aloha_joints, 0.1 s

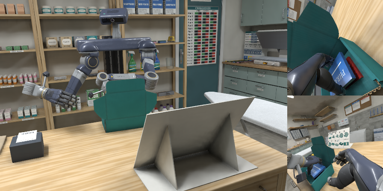R joints 76 42 -33 78 102 -102 -11, 422 -363 1034, -3 86 -51, 95 19 26, 50, tips 15 14 124, 21 79 126, 4 79 126, -12 80 122, -28 81 110. L joints -25 67 -74 68 17 -110 64, 455 -123 924, 8 44 -89, -99 10 -4, 88, tips 15 3 125, 21 -102 125, 4 -96 126, -12 -96 122, -27 -95 107. Torso joints 577. Base. Camera 1656 -460 1347, -90 36 -25, 38 93 -3
[-0.437, 1.169, -1.294, 1.195, 0.301, -1.918, 1.116, 0.91, 0.015, 0.003, 0.125, 0.021, -0.102, 0.125, 0.004, -0.096, 0.126, -0.012, -0.096, 0.122, -0.027, -0.095, 0.107, 1.329, 0.741, -0.574, 1.355, 1.787, -1.775, -0.196, 0.52, 0.015, 0.014, 0.124, 0.021, 0.079, 0.126, 0.004, 0.079, 0.126, -0.012, 0.080, 0.122, -0.028, 0.081, 0.110, 0.577, 0.000, 0.000, 0.000]

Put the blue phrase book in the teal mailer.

[-0.470, 1.149, -1.326, 1.138, 0.285, -1.899, 1.126, 0.76, 0.016, -0.016, 0.127, 0.020, -0.086, 0.128, 0.004, -0.094, 0.126, -0.012, -0.096, 0.122, -0.027, -0.097, 0.107, 1.329, 0.739, -0.575, 1.358, 1.786, -1.774, -0.195, 0.52, 0.015, 0.014, 0.124, 0.021, 0.079, 0.126, 0.004, 0.079, 0.126, -0.012, 0.080, 0.122, -0.028, 0.082, 0.109, 0.578, 0.000, 0.000, 0.000]
